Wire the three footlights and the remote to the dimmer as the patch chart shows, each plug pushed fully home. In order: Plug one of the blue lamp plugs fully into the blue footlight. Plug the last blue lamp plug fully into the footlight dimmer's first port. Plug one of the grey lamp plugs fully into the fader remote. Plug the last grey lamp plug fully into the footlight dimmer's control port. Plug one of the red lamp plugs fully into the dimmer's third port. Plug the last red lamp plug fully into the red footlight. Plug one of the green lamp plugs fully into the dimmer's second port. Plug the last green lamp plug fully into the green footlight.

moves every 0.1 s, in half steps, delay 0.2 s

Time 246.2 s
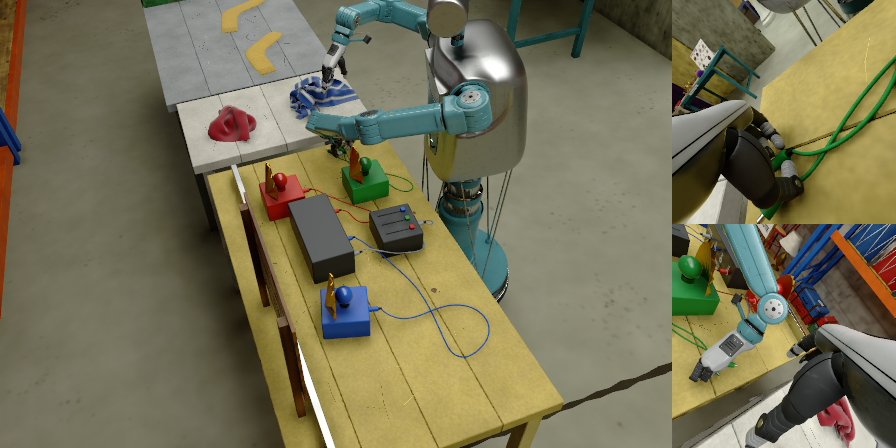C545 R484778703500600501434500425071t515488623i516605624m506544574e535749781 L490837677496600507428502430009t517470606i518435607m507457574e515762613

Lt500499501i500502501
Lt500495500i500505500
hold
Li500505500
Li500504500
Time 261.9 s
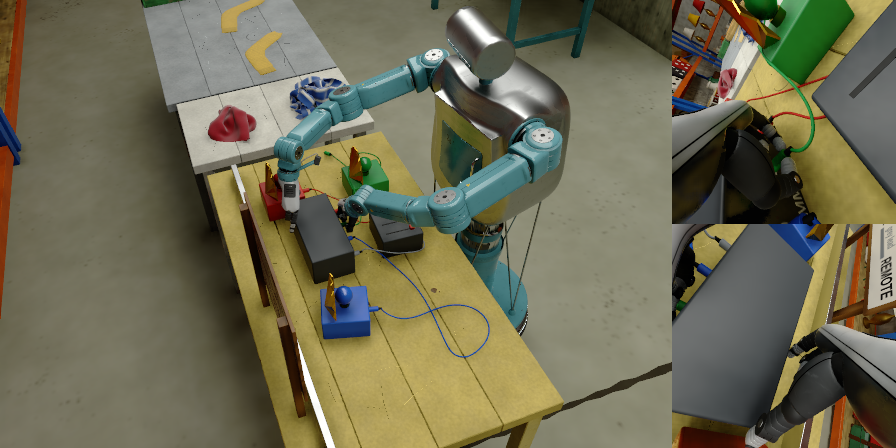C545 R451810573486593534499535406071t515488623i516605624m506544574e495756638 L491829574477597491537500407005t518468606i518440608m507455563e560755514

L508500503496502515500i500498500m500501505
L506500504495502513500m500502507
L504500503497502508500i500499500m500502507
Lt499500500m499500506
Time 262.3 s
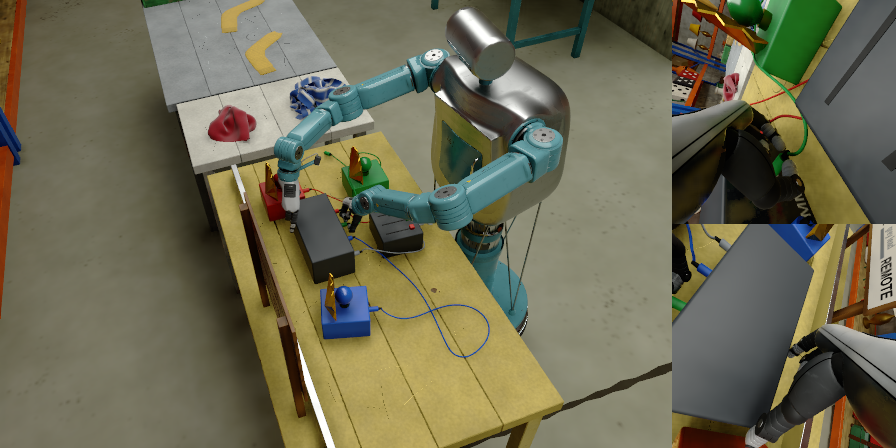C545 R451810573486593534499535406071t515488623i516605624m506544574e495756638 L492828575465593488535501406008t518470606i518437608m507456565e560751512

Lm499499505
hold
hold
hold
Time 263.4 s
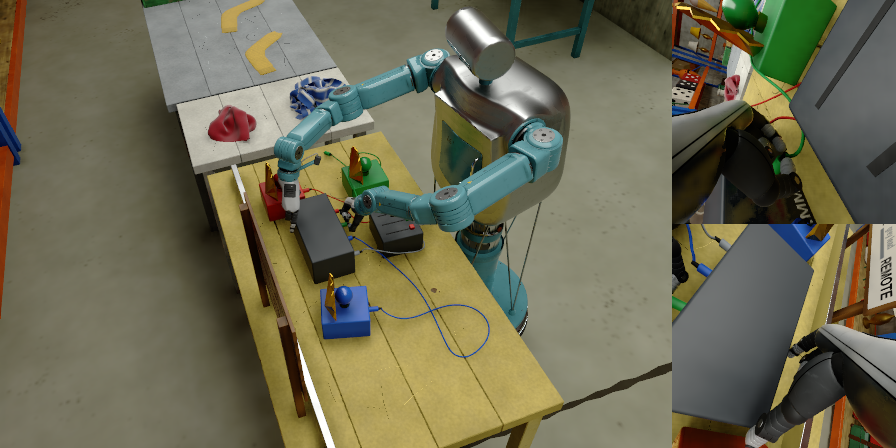C545 R451810573486593534499535406071t515488623i516605624m506544574e495756638 L493828575463592487534501406003t517466606i518440608m506457574e561751511

R512500505 L492500497t500498500i501506500
R512500507e495496518 L488498495t500498500i500500499
R512500505 L487496491t500501499i500501499
R512500503 L485496487t501495496i501507496m500500499
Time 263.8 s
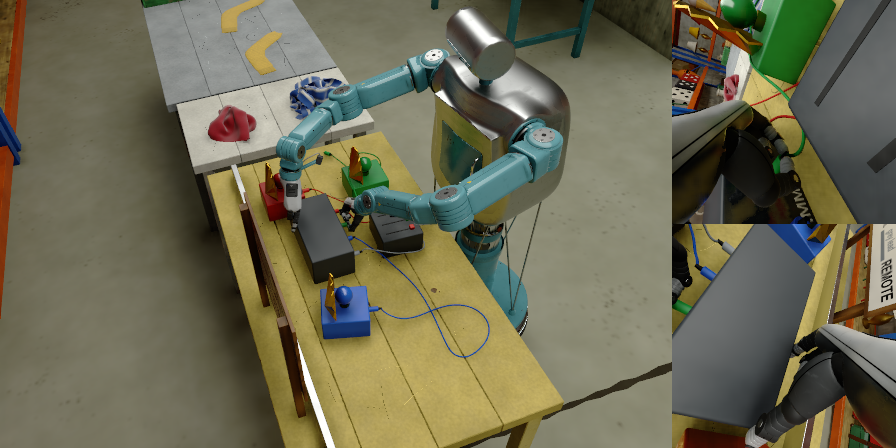C545 R453810574485593534498534406072t515488623i514606623m506544574e495757639 L493829575463592487534500406000t518465607i519445609m506457574e560751511

R512502503 L484496486t501490494i502512494m501500497
R515504504i505497502 L482494486t502486492i503514492
R518504505i506495503 L482494486t501487493i502512493m500500497
R518504505 L480494483t501488494m500500497
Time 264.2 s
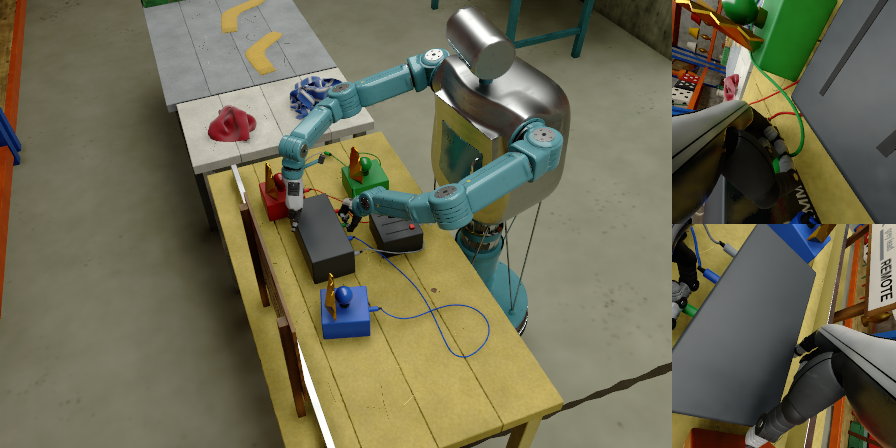C545 R454809574486593534497534406073t515488623i511609622m506544574e494756642 L492829574463592487534500406000t518464605i519447606m506457573e560750512

R519504502i508491504 L479494479m500500497
R519504502i509488505 L479494479m500500497
Ri510487506 Lm500500497
Ri511487506
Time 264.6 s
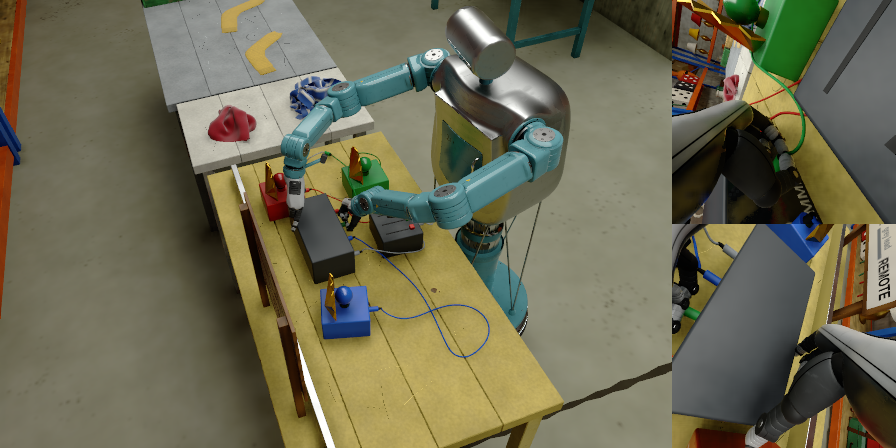C545 R455809575486593534494534406075t515488623i510611620m506544574e494756644 L491829574464592488533500406000t519463604i520447606m507456569e560750513

Ri511485506 Lm500500497
R516512501503490496500i512484506
R514512502i512483506
Ri513483506 Lm500499498
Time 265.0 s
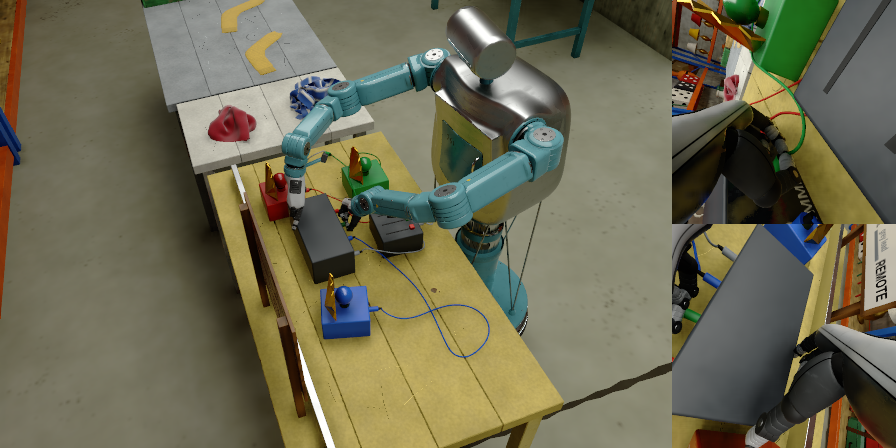C545 R455808575486593533494533406074t515488623i510609621m506544574e494756644 L491829574463592487533500406000t519462604i520447606m506456566e560750513

Ri513483506
R510512502i514483506 L482494482
R502512499i514483505 L487494486
R497512499i514483505 L490496489
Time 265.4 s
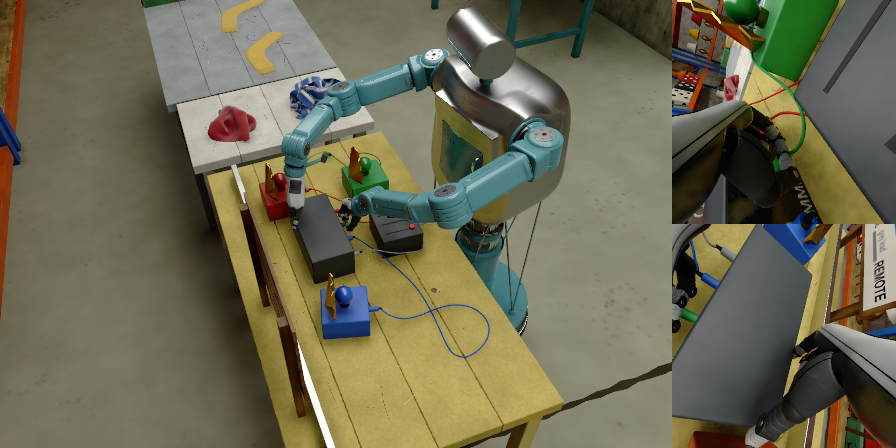C545 R455808575485593533494532405072t515488623i511607623m506544574e494756644 L491829574463592487533500406000t519462604i520447606m506456563e560750513

R494514501 L495498494
R492514502i509488503 L501498497
R492514502 L504498500
R495512503i504492502 L505500502
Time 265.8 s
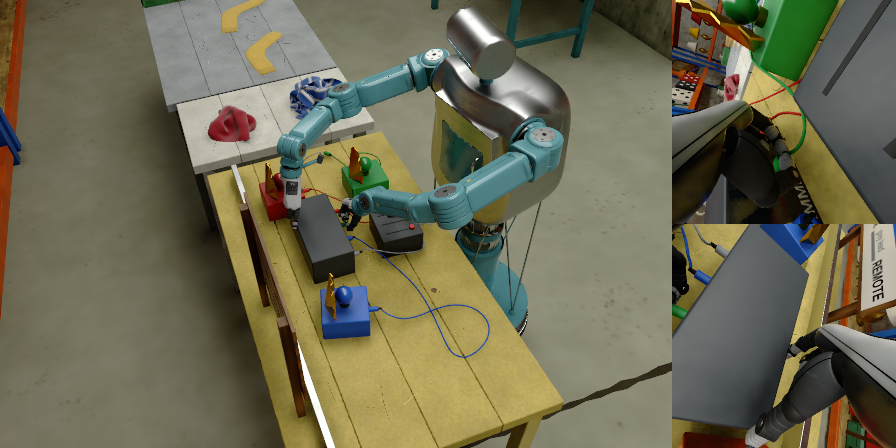C545 R452808573486594532496532405068t515488623i521599626m506544574e494756641 L491828574462592487534500406000t519462605i520447606m506455563e560750512

Ri502495501 Lt500491496i501511495m500499499
R504502503i500497500 Lt500494498i501508497
Ri499498500 Lt501492496i501509495
Ri498499500 Lt501489495i501511493
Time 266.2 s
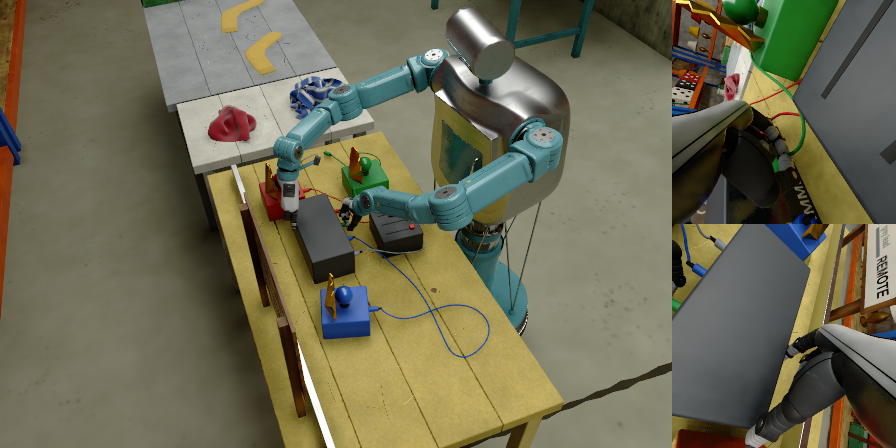C545 R451810573486593533497533406065t515488623i524593627m506544574e495756638 L492828574463592486534500406000t518463605i520447607m506455563e560751512

Ri498500500 L503500501t501488494i501512493
Ri498500500 Lt502487493i502513492
Ri498500500 Lt502487492i503514491
Ri498501500
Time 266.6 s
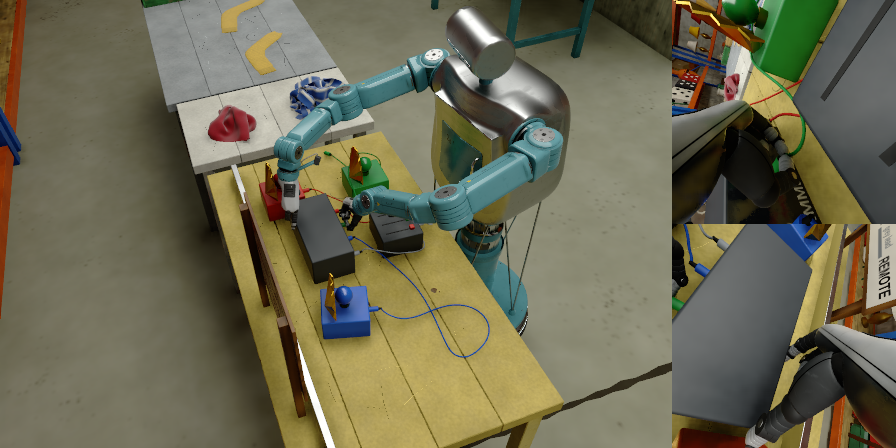C545 R451810573486593534498534406066t515488623i520594627m506544574e495756638 L492828575463592486534500406000t517463606i519447608m506454562e560750512

hold
Ri500501500
Ri499501499
Ri499502499
Ri498502499
Ri498507499
Ri498508498
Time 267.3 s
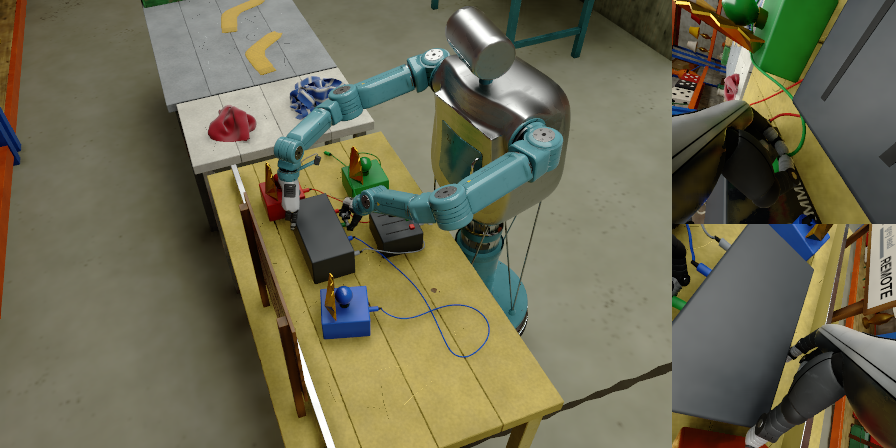C545 R451810573486593534498534406067t515488623i517595626m506544574e495756638 L492828575463592486534500406000t517463606i519448608m506455562e560750512

Ri499507498
hold
hold
Ri500501500
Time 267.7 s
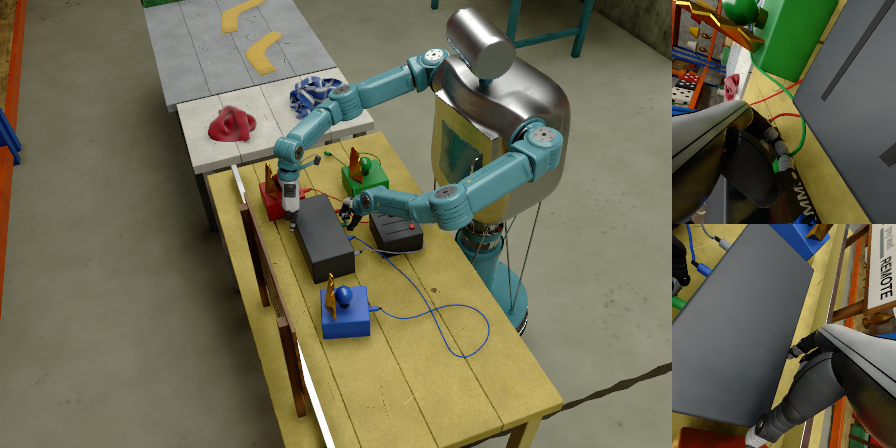C545 R451810573486593534499534406071t515488623i515604624m506544574e495756638 L492828575463592486534500406000t517463606i519448608m506455562e560750512

hold
hold
hold
Lt502487493i503513492m500501501
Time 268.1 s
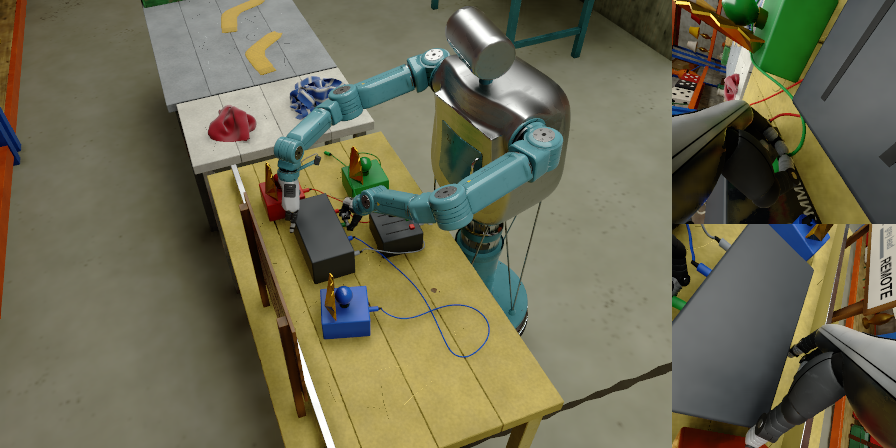C545 R451810573486593534499534406072t515488623i515606624m506544574e495756638 L492828575463592486534500406000t517463606i519448608m506455562e560750512

Lt501494497i501505495m500500503
Lt500503501i499493499m500503507
L500500500t500508501i498488500m500500508
Lt500509501i498488500m500501505
Lt501509502m500500503
